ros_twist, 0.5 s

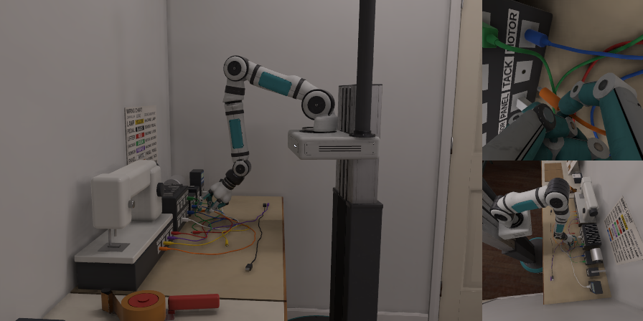R 513 -124 62, 62 -12 -77, -51 69 -52, 23, tips 0 25 113, 8 -3 133, -16 -18 81, -5 8 132, -27 -9 147. Base. Camera 384 1657 561, -1 -99 -15, -100 1 0

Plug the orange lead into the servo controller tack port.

twist: {linear: {x: 0.064, y: -0.001, z: -0.034}, angular: {x: -0.01, y: 0.00, z: 0.03}}
gripper: {position: 0.019}
thumb: {thumb_x: 0.000, thumb_y: 0.000, thumb_z: 0.000}
index: {index_x: 0.000, index_y: 0.000, index_z: 0.000}
middle: {middle_x: 0.000, middle_y: 0.000, middle_z: 0.000}
ring: {ring_x: 0.000, ring_y: 0.000, ring_z: 0.000}
little: {little_x: 0.000, little_y: 0.000, little_z: 0.000}
cmd_vel: {linear: {x: 0.000, y: 0.000}, angular: {z: 0.000}}
